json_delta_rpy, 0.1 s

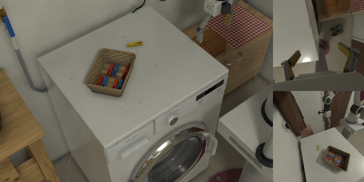R 440 -40 946, 1 0 -100, 3 -100 0, 144. Camera -324 826 1950, 54 -34 -77, -58 -81 -5

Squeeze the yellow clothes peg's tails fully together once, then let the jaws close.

{"arm": {"position": {"x": 15.7, "y": 15.8, "z": 0.0}, "rotation": {"roll": 0.2, "pitch": -1.9, "yaw": 4.6}, "grip": 0.72}}
